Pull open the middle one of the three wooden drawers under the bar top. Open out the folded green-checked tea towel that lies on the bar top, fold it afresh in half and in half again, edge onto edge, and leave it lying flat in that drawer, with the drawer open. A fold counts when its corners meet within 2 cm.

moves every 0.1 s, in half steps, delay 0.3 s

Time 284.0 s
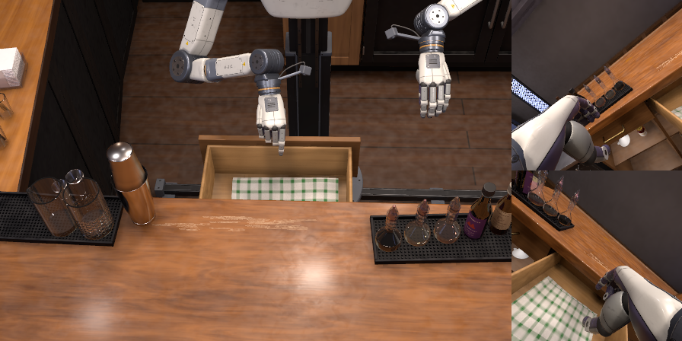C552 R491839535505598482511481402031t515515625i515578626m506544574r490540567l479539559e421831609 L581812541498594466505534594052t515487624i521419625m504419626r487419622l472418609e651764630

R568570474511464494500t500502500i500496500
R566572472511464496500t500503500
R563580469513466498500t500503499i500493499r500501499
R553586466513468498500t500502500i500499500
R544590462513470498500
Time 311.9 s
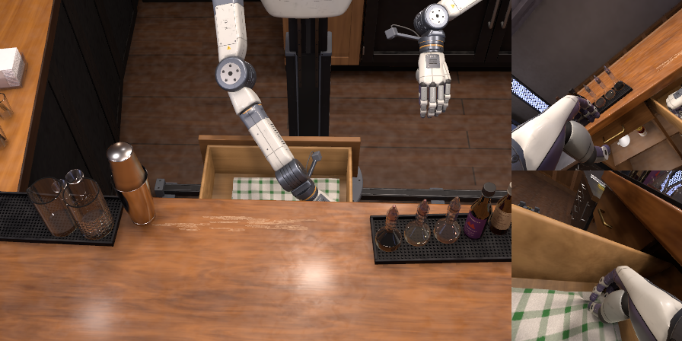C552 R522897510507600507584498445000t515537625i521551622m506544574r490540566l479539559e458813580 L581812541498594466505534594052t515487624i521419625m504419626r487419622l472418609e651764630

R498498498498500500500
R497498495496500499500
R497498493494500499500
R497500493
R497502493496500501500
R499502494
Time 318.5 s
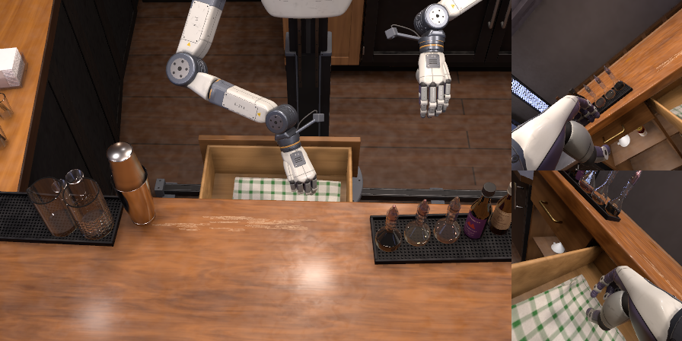C552 R506873521506600495538493408010t515526625i521559625m506544574r490540566l479539559e425818590 L581812542498594466505534594052t515487624i521419625m504419626r487419622l472418609e651764630

R523554484
R519546487
R516536489
R516526493
R517518495
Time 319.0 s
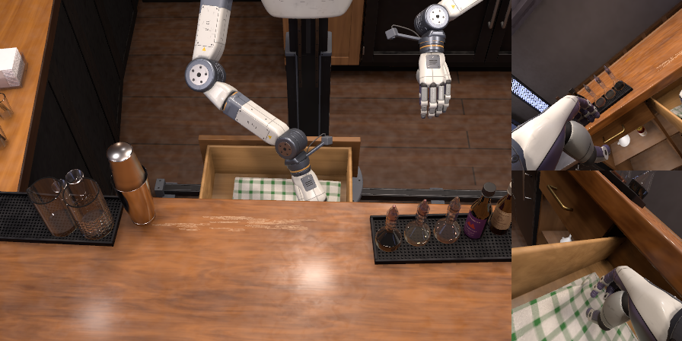C552 R513890516505600501542499409010t515526625i521559625m506544574r490540566l479539559e438821588 L581812541498594466505534594052t515487624i521419625m504419626r487419622l472418609e651764630

R517512497
R515506499
R513502498
R515502497
R515502497
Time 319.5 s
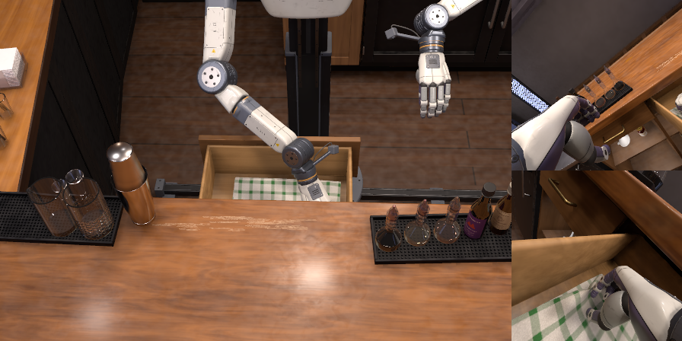C552 R517896514505600501542498409010t515526625i521559625m506544574r490540566l479539559e445822587 L581812541498594466505534594052t515487624i521419625m504419626r487419622l472418609e651764630

R515502497
R515502499
R513504498
R508506500
R506504499
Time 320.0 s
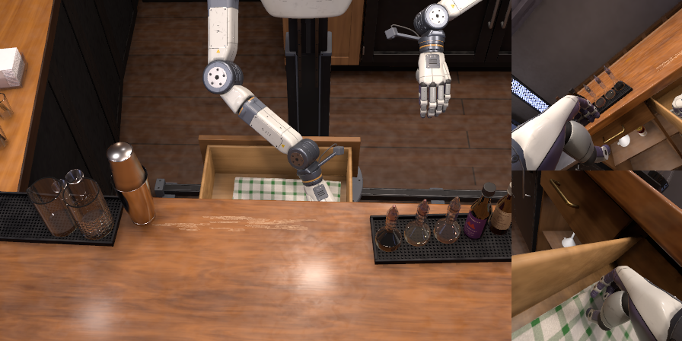C552 R520897513505600501542498409010t515526625i521559625m506544574r490540566l479539559e448822587 L581812541498594466505534594052t515487624i521419625m504419626r487419622l472418609e651764630

hold
R502502500
R500502500
hold
hold
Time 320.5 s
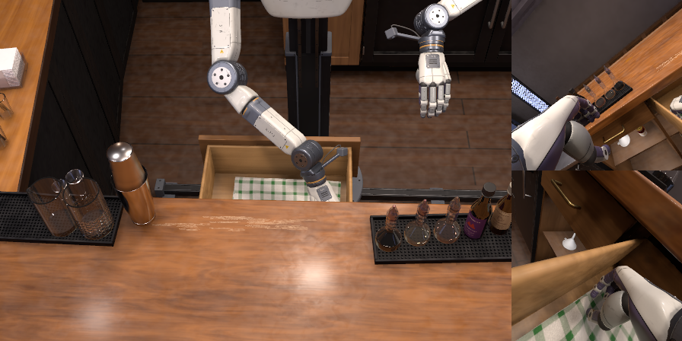C552 R522897513505600500542498409010t515526625i521559625m506544574r490540566l479539559e451822587 L581812541498594466505534594052t515487624i521419625m504419626r487419622l472418609e651764630

R500494500e495494493
R500490500
R498484500
R495478503
R489462506
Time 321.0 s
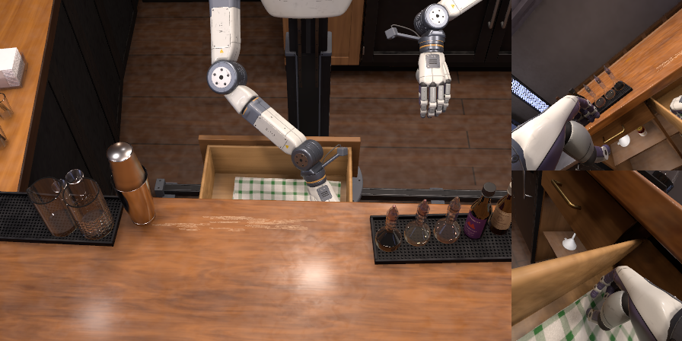C552 R522897513505600500542498409010t515526625i521559625m506544574r490540566l479539559e450821586 L581812541498594466505534594052t515487624i521419625m504419626r487419622l472418609e651764630

R480452510
R468440516
R457432520
R448428525496502499500
R443430530494506499500e417486517
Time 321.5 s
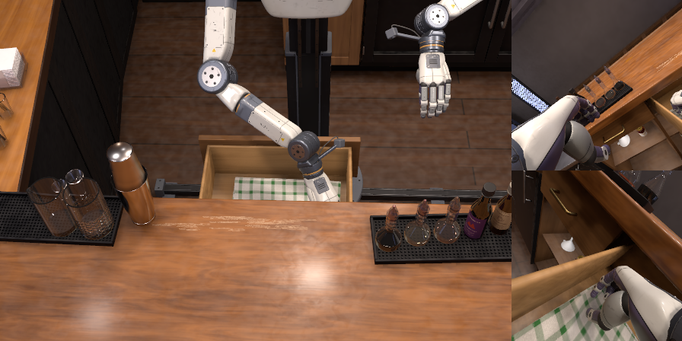C552 R519888515505600500542498409010t515526625i521559625m506544574r490540566l479539559e444820586 L581812541498594466505534594052t515487624i521419625m504419626r487419622l472418609e651764630

R445442530492508498500e427488521
R452454525492506498500
R472474517
hold
hold
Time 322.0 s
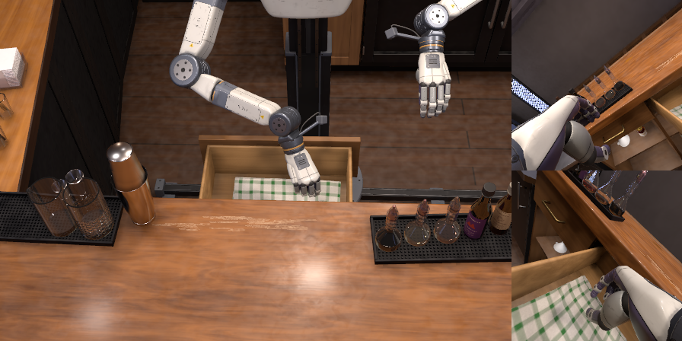C552 R506871522506600494538493408010t515526625i521559625m506544574r490540566l479539559e424817590 L581812541498594466505534594052t515487624i521419625m504419626r487419622l472418609e651764630

R500502498500502500500
hold
hold
hold
Ri500502500
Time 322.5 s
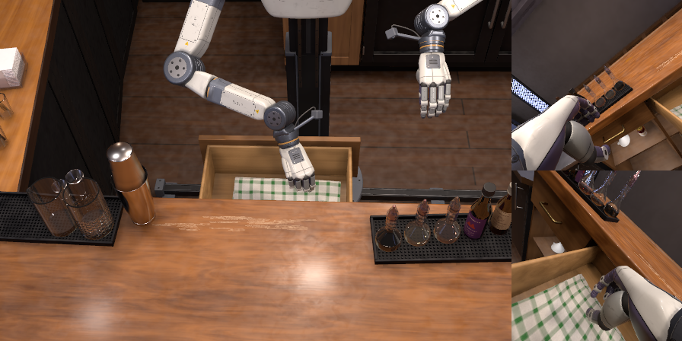C552 R504869523506600493537491407010t515526625i521559625m506544574r490540566l479539559e420817592 L582812541498594466505534594052t515487624i521419625m504419626r487419622l472418609e651764630

hold
Ri500502500
Ri500502500
Ri500502500
Ri500502500
Ri500502500
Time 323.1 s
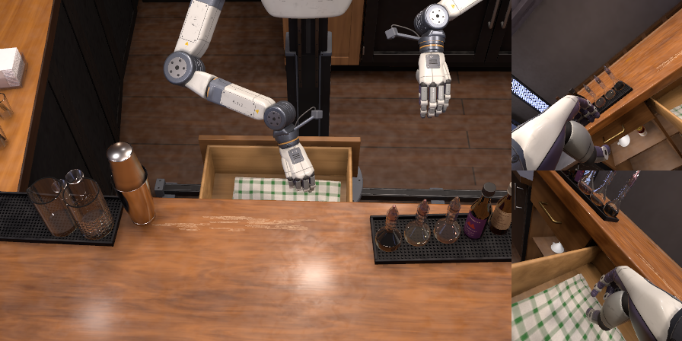C552 R504869523506600493537491407012t515526625i521563625m506544574r490540566l479539559e420817592 L581812541498594466505534594052t515487624i521419625m504419626r487419622l472418609e651764630

Ri500502500
Ri500503500
Ri500503500
Ri500503500
Ri500504500
Ri500504501
R504506499498492500500i500504501
R511518496491478502500i500503500
R516528491487468504500
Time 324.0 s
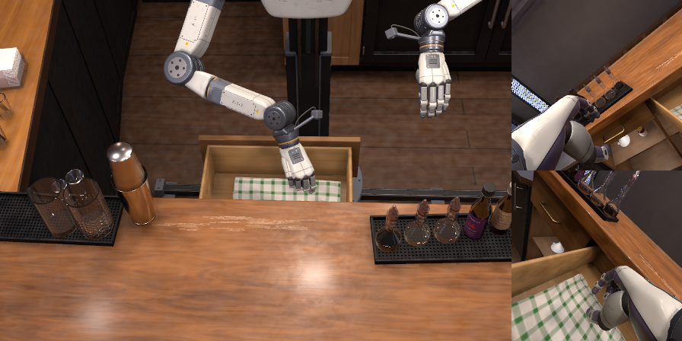C552 R504869523506600493537491407015t515526625i521568625m506544574r490540566l479539559e420817592 L581812541498594466505534594052t515487624i521419625m504419626r487419622l472418609e651764630

R518530489487464504500
R519528487487464506500
R519528487487464506500
R521528486489464506500
R519526483489464506500
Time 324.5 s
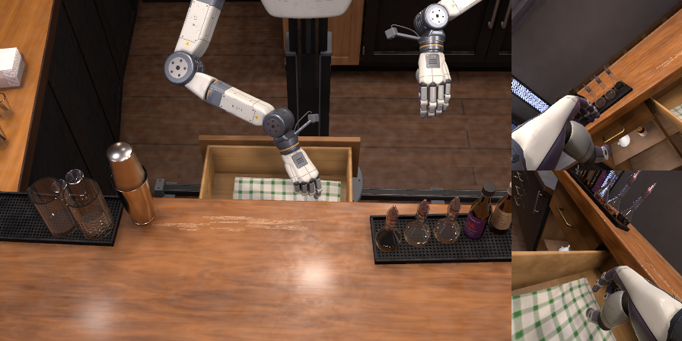C552 R507874521506599486557485419017t515526625i521572625m506544574r490540566l479539559e421815590 L581812541498594466505534594052t515487624i521419625m504419626r487419622l472418609e651764630

R519526483489464506500
R519528483489464506500
R518524483488464508500e534448452
R518520483488464508500e543432445
R516514489491468506500e549426444
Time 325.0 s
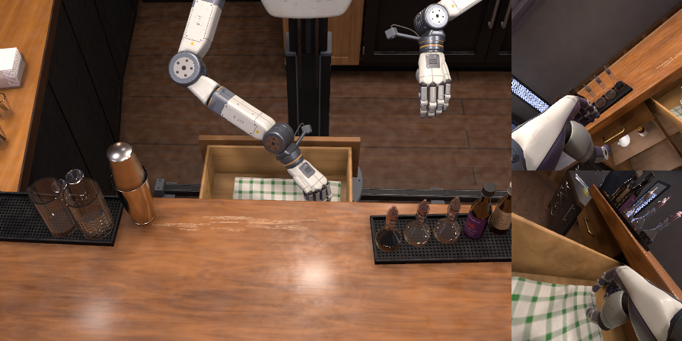C552 R512881517506597478579482441017t515526625i521572625m506544574r490540566l479539559e425811584 L581812541498594466505534594052t515487624i521419625m504419626r487419622l472418609e651764630

R512510492493476507500e552428453
R509508494495484505500
R511510496495486505500e585422461
R503504486493484507500e596428468
R502504480492478509500e574462486
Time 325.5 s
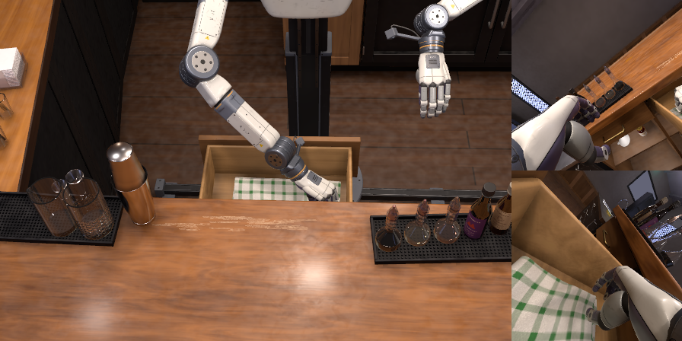C552 R516886513507595470594484470017t515526625i521572625m506544574r490540566l479539559e439791569 L581812541498594466505534594052t515487624i521419625m504419626r487419622l472418609e651764630

R506510479494474509500e545504500
R512522478494476509500e533536510
R514528470494478509500e539554518
R514532470495486505500e547564521
R512536472e549570532
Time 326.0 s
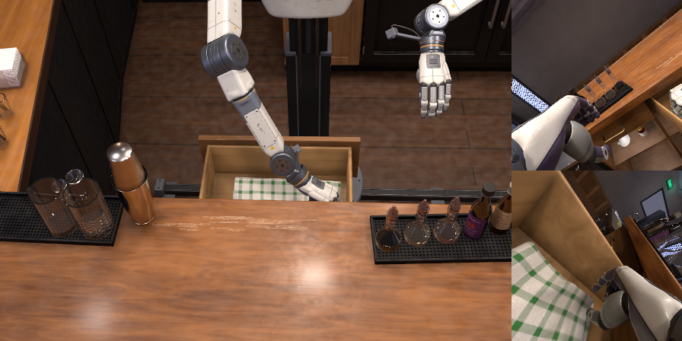C552 R519888508507594466599489489017t515526625i521572625m506544574r490540566l479539559e456785566 L582812541498594466505534594052t515487624i521419625m504419626r487419622l472418609e651764630

R507528483500500502500e534558527
R503520493
R498514498
R500512500
R498508500
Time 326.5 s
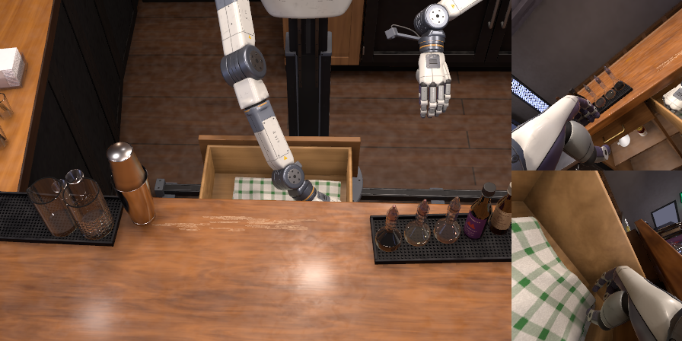C552 R521895502507593464600492498017t515526625i521572625m506544574r490540566l479539559e465798571 L582812541498594466505534594052t515487624i521419625m504419626r487419622l472418609e651764630

R500508500
hold
hold
hold
hold
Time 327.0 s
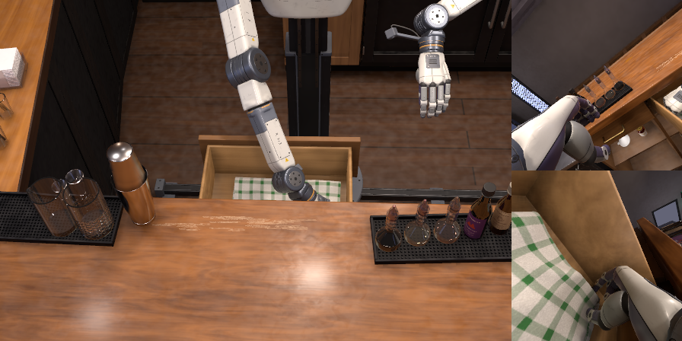C552 R521898502506593464600492497017t515526625i521572625m506544574r490540566l479539559e468803574 L581812541498594466505534594052t515487624i521419625m504419626r487419622l472418609e651764630

Ri501498501
Ri501495499
Ri501495499
Ri501495499
Ri500495499
hold
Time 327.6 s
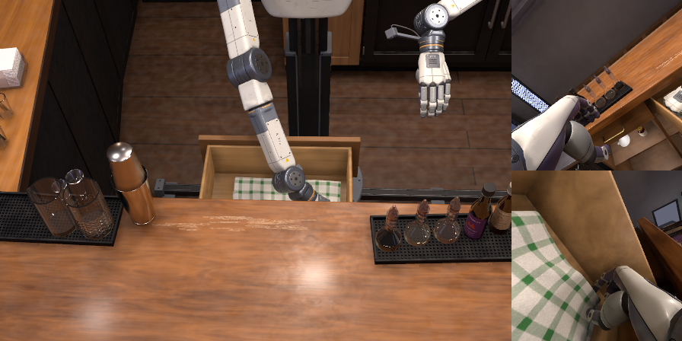C552 R521898502506593464600492497015t514526625i522568625m506544574r490540566l479539559e468803574 L581812542498594466505534594052t515487624i521419625m504419626r487419622l472418609e651764630

Ri500495499
Ri500496499
Ri500496499
Ri499496499
hold
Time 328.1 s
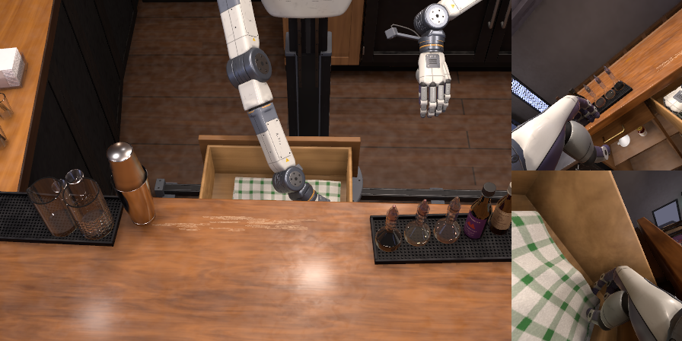C552 R521898502506593464600492497011t514526625i522561623m506544574r490540566l479539559e468803574 L581812542498594466505534594052t515487624i521419625m504419626r487419622l472418609e651764630

Ri500496499
Ri500496499
hold
Ri499496499
hold
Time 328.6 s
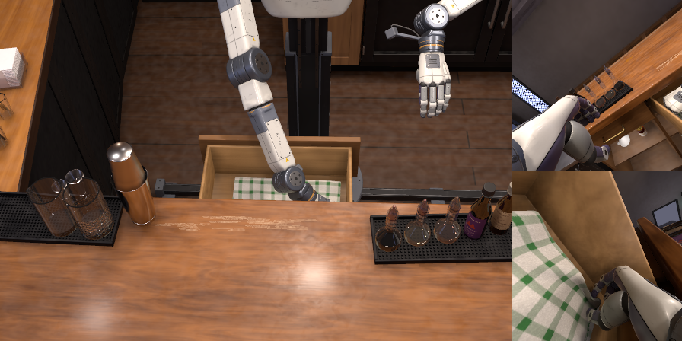C552 R521898502506593464600492497009t514526625i522556622m506544574r490540566l479539559e468803574 L581812542498594466505534594052t515487624i521419625m504419626r487419622l472418609e651764630

Ri500496499
Ri500496499
Ri500496499
Ri500496499
Ri499496498
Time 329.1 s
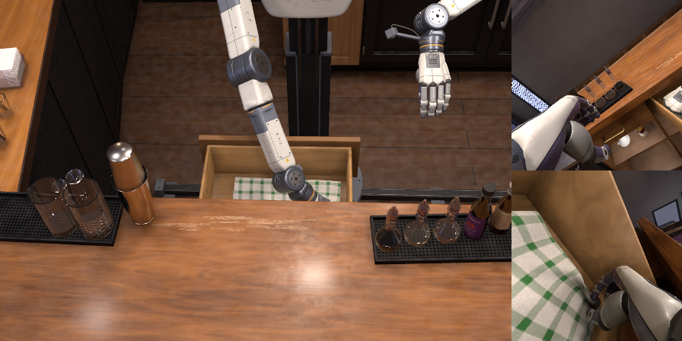C552 R521898502506593464600492497007t514526625i521551621m506544574r490540566l479539559e468803574 L581812542498594466505534594052t515487624i521419625m504419626r487419622l472418609e651764630

Ri499496498
Ri499496498
hold
hold
hold
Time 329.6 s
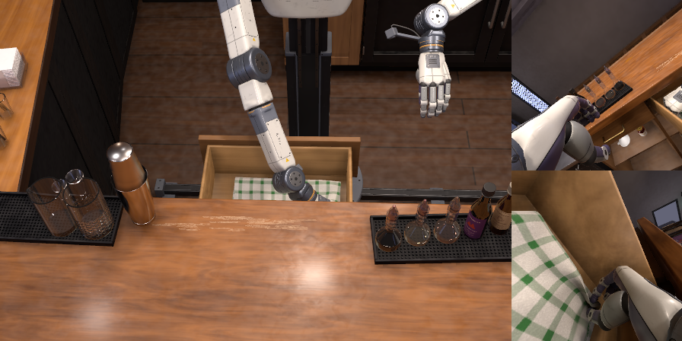C552 R521898502506593464600492497004t514526625i520546619m506544574r490540566l479539559e468803574 L581812541498594466505534594052t515487624i521419625m504419626r487419622l472418609e651764630

Rt501503500
Rt500505500
hold
Rt500506500
Rt501507499
Rt501507499
Rt502508499
hold
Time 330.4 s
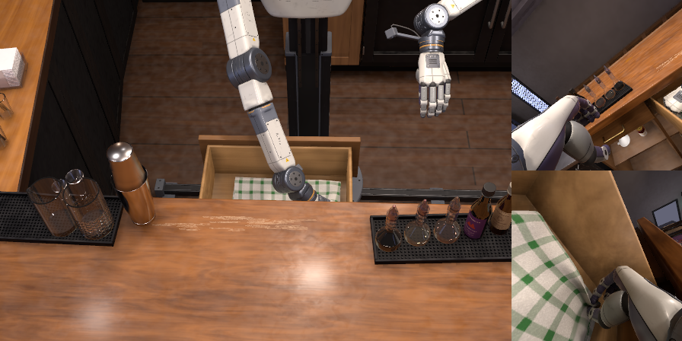C552 R521898502506593464600492497000t514529625i520545619m506544574r490540566l479539559e468803574 L581812541498594466505534594052t515487624i521419625m504419626r487419622l472418609e651764630

Rt502508499
Rt502509499
Rt502509498
Rt503510497
Rt503511497
hold
R500500500t502510498
R500496500498500500500
R500492500496500499500t503510497e474488489
R500488498494500499500t503510497
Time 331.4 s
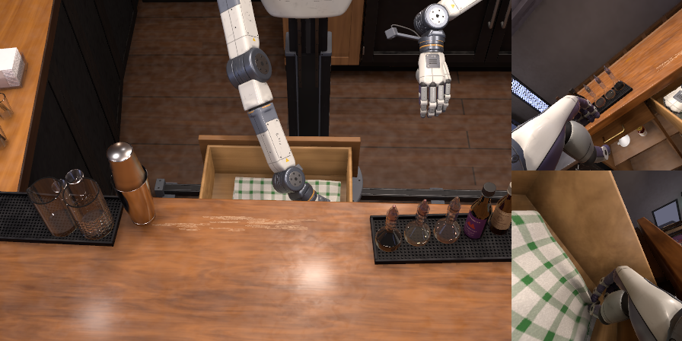C552 R521898502506593464600492497000t514534625i520547620m506544574r490540566l479539559e468803574 L581812541498594466505534594052t515487624i521419625m504419626r487419622l472418609e651764630

R501486496494500501500
R501486496494500501500
R503488494492500498500
R503492493493500497500
R502496488493500497500e493516507
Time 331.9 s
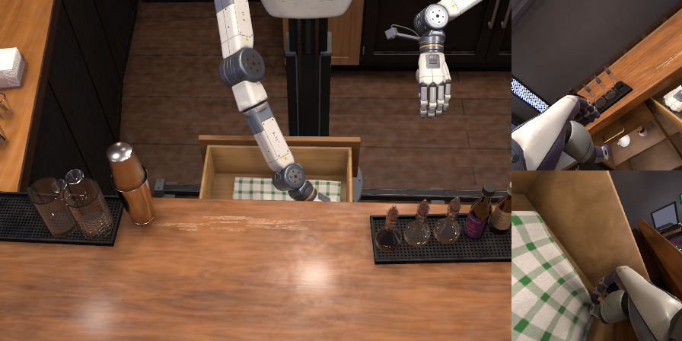C552 R521895501506591460600492498000t514535625i520547620m506544574r490540566l479539559e462799571 L581812541498594466505534594052t515487624i521419625m504419626r487419622l472418609e651764630

R500500488494500497500e498520510
R500502492496500497500e500516508
R501500496
hold
hold
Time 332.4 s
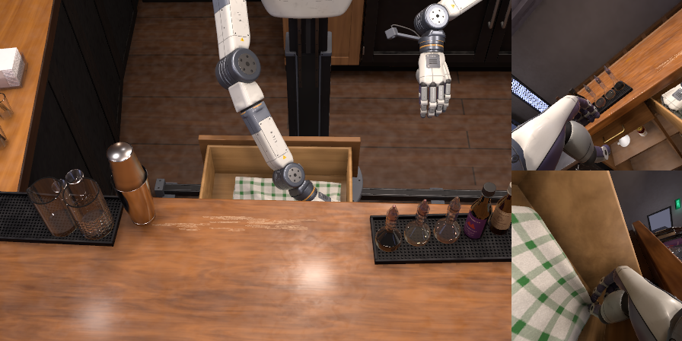C552 R522894499508589455599490498000t514535625i520548620m506544574r490540566l479539559e461801572 L581812541498594466505534594052t515487624i521419625m504419626r487419622l472418609e651764630

hold
hold
R500504500
R500510500
R502512500
R502512500
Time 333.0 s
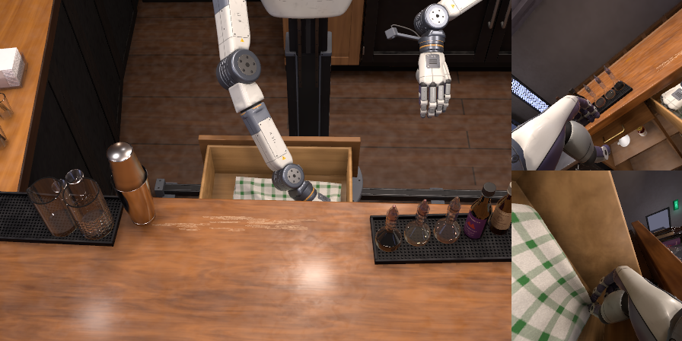C552 R522894498509589454599489498000t514535625i520548620m506544574r490540566l479539559e461802572 L581812541498594466505534594052t515487624i521419625m504419626r487419622l472418609e651764630

R500510500
R498508500
hold
hold
hold
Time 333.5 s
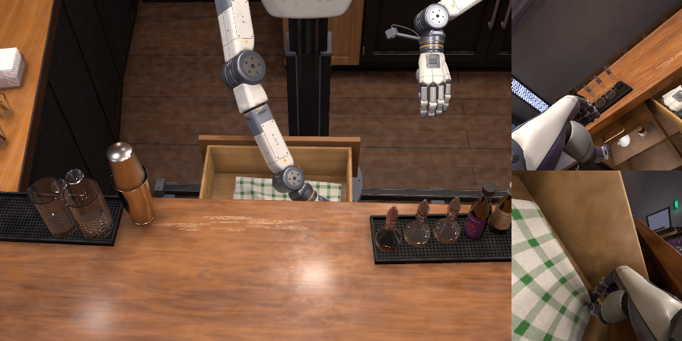C552 R522896498509589454599489498000t514535625i520548620m506544574r490540566l479539559e464805575 L581812541498594466505534594052t515487624i521419625m504419626r487419622l472418609e651764630

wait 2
Rt502498499i501505502
hold
Ri500505502
Ri500505502
Ri500505502
Ri500505502
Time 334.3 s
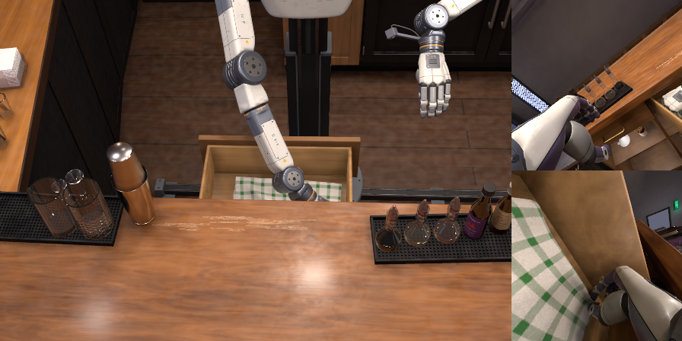C552 R522897498509589454599489498000t516534624i521552622m506544574r490540566l479539559e465805575 L581812541498594466505534594052t515487624i521419625m504419626r487419622l472418609e651764630

Rt500500501i500505502
Ri500505501
hold
Rt500501500i500503501
Ri500503501
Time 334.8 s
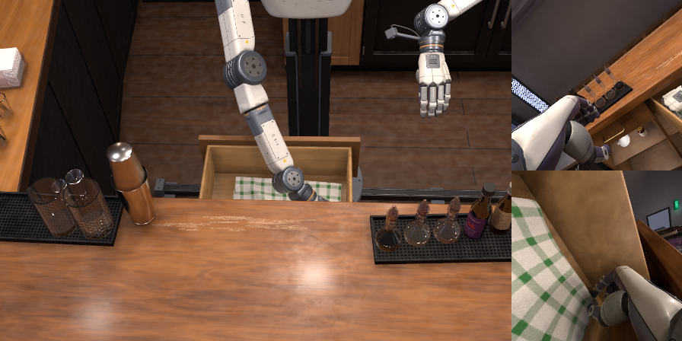C552 R522897498509589454599489498003t516533624i521559625m506544574r490540566l479539559e465805575 L581812541498594466505534594052t515487624i521419625m504419626r487419622l472418609e651764630

hold
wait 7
R502496500
R504490501499500496500
R502486500
R502484502
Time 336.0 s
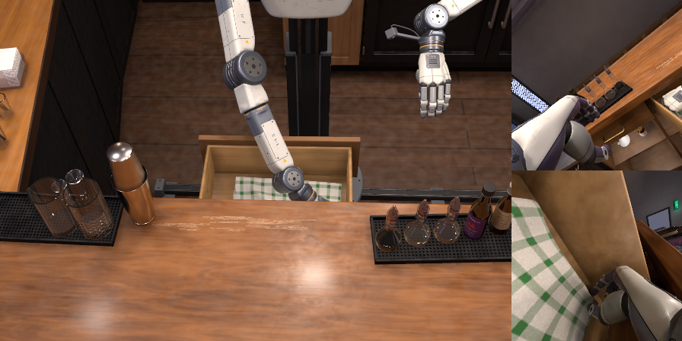C552 R522896498509589454599489498005t516534625i521564626m506544574r490540566l479539559e464805575 L581812541498594466505534594052t515487624i521419625m504419626r487419622l472418609e651764630

R499478504500500498500
R498476510
R493474517504500501500
R491474525507500503500
R489478524512508500500
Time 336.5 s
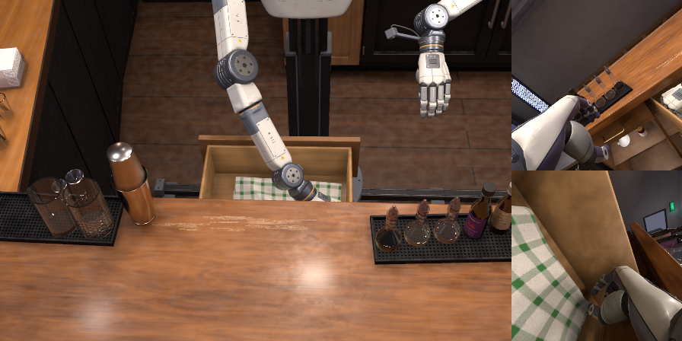C552 R522892499511588454599487498005t516534625i521564626m506544574r490540566l479539559e457800571 L581812541498594466505534594052t515487624i521419625m504419626r487419622l472418609e651764630

R489484524513516496500
R485486524514524492500
R485482526514528490500
R483480527516530491500
R480480529516532491500
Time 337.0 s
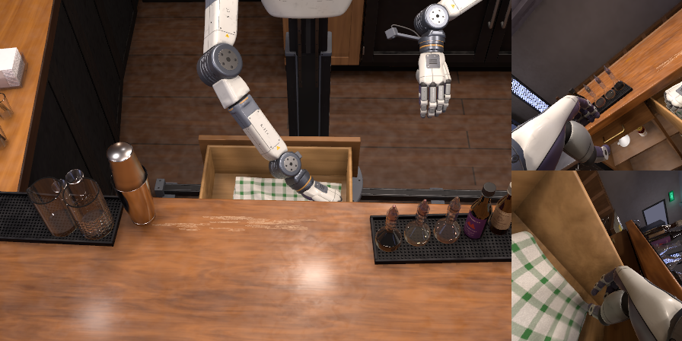C552 R520886506508592461598486487005t516534625i521564626m506544574r490540566l479539559e447792568 L581812541498594466505534594052t515487624i521419625m504419626r487419622l472418609e651764630

R479478526516534491500
R479476526516534491500
R479474524516532493500
R479474524514534492500e457494510
R477474522514534492500
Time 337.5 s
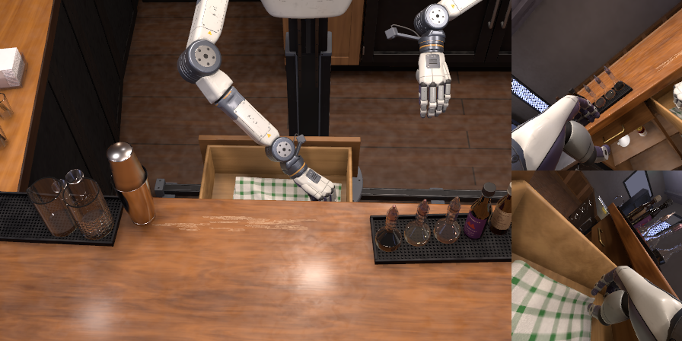C552 R514881514506596473588482457005t516534625i521564626m506544574r490540566l479539559e434789569 L581812541498594466505534594052t515487624i521419625m504419626r487419622l472418609e651764630

R477476524514534492500
R476474520512536492500
R476474520511536494500
R476472518511536494500
R478472518511536496500
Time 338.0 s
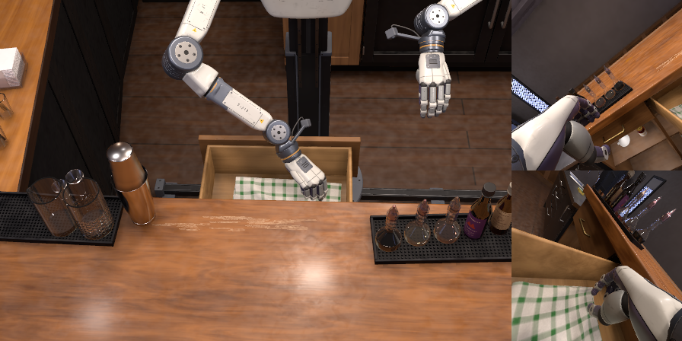C552 R509874520506598482569483430005t516534625i521564626m506544574r490540566l479539559e423789573 L581812541498594466505534594052t515487624i521419625m504419626r487419622l472418609e651764630

R478474518509534496500e480496508
R479474514509532496500
R480476510507528497500
R484480509506524499500
R491490506504514499500
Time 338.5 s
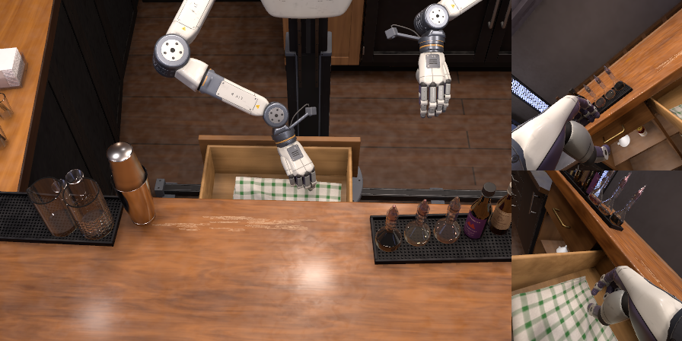C552 R503867525507599489543487411005t516534625i521564626m506544574r490540566l479539559e416789576 L581812541498594466505534594052t515487624i521419625m504419626r487419622l472418609e651764630

R498496502
hold
hold
hold
R486472510496510501500t499491500i496502500
R470442519493522503500t499479500i495516500
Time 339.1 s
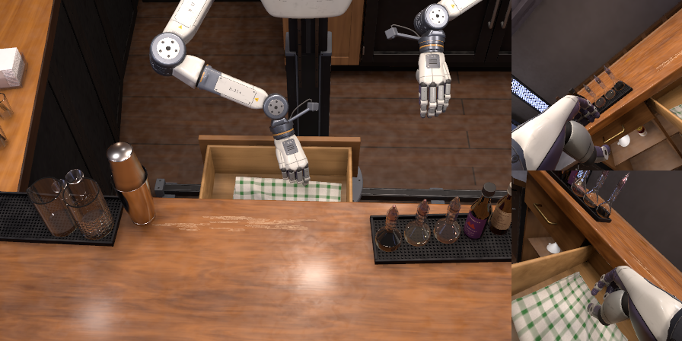C552 R500864526507599491532490406005t516534625i521564626m506544574r490540566l479539559e414788577 L581812541498594466505534594052t515487624i521419625m504419626r487419622l472418609e651764630

R456420526491530502500t499470500i495526500e465472512
R452412529491532502500e466464510
R449408531489532502500t500487499i499512499
R449410531491532502500
R448414529491530502500
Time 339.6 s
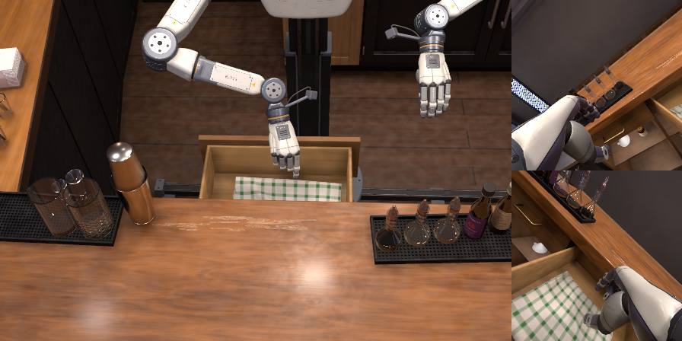C552 R494852530504599486517485403038t515511625i515584626m506544574r490540566l479539559e410786579 L581812541498594466505534594052t515487624i521419625m504419626r487419622l472418609e651764630

R450418529491528502500e473468511
R454428526492524500500e478466510
R461440521494520501500
R475464512496512501500
hold
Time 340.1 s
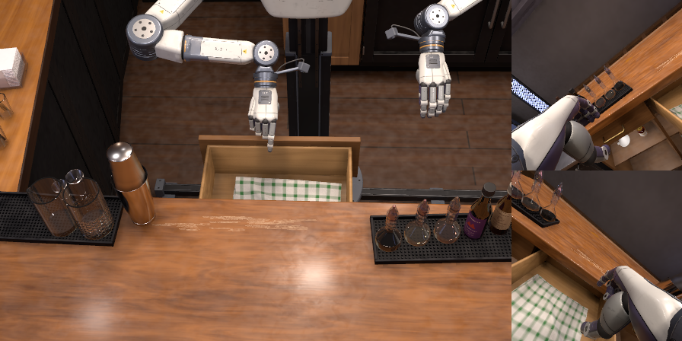C552 R479828538498597476490476404049t515503624i515590625m506544574r490540566l479539559e400776583 L581812541498594466505534594052t515487624i521419625m504419626r487419622l472418609e651764630

hold
hold
hold
hold
hold
